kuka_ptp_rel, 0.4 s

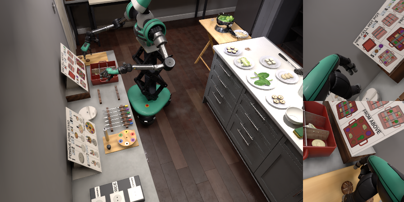R joints 34 38 -31 85 55 -60 -14, 565 -225 83, 0 0 -100, 84 54 0, 52, tips 15 0 124, 15 90 125, 6 43 74, -10 40 66, -21 39 60. L joints -9 58 6 114 42 -19 2, 541 348 234, 67 0 -74, -70 34 -63, 31, tips 15 -24 124, 23 -70 125, 6 -70 125, -10 -40 66, -22 -38 59. Torso joints 331. Base. Camera 768 1719 1435, -29 -61 -74, -90 43 0

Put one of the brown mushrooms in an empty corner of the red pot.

R: PTP_REL {A1 1.20, A2 -1.14, A3 0.22, A4 -8.80, A5 3.22, A6 2.86, A7 -7.82}
R: GRIP(31.9)
R: SET_thumb({thumb_x 1.2, thumb_y 10.7, thumb_z -7.6})
R: SET_index({index_x 0.3, index_y -8.6, index_z -7.8})
L: GRIP(31.2)
